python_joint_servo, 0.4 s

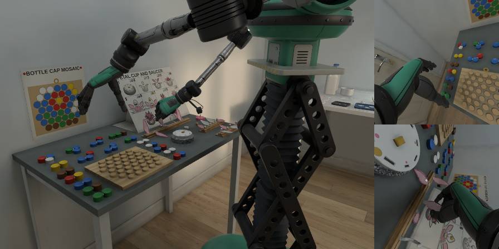R joints -14 61 -33 91 -42 -23 47, 375 -446 65, 41 -60 -69, 78 62 -8, 12, tips 15 28 124, 15 66 125, 7 43 70, -10 41 62, -21 40 56. L joints 70 22 -91 83 36 -66 74, 550 15 247, 0 0 -100, -100 0 0, 96, tips 15 12 123, 21 -106 124, 4 -106 125, -13 -107 122, -28 -104 102. Torso joints 434. Base. Camera 392 851 476, -11 -94 -32, -99 11 1
right.servo_j([-0.242, 1.057, -0.581, 1.580, -0.732, -0.399, 0.815])
right.gripper.move(0.012)
right.move_thumb(0.015, 0.028, 0.124)
right.move_index(0.015, 0.066, 0.125)
right.move_middle(0.007, 0.043, 0.070)
right.move_ring(-0.010, 0.041, 0.062)
right.move_little(-0.021, 0.040, 0.056)
left.servo_j([1.214, 0.382, -1.581, 1.450, 0.625, -1.146, 1.294])
left.gripper.move(0.096)
left.move_thumb(0.015, 0.012, 0.123)
left.move_index(0.021, -0.106, 0.124)
left.move_middle(0.004, -0.106, 0.125)
left.move_ring(-0.013, -0.107, 0.122)
left.move_little(-0.028, -0.104, 0.102)
torso.move(0.434)
base.move(0.000, 0.000, 0.000)

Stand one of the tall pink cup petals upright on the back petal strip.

right.servo_j([-0.254, 1.033, -0.567, 1.576, -0.782, -0.422, 0.824])
right.gripper.move(0.000)
right.move_thumb(0.016, 0.031, 0.123)
right.move_index(0.015, 0.062, 0.124)
right.move_middle(0.006, 0.044, 0.070)
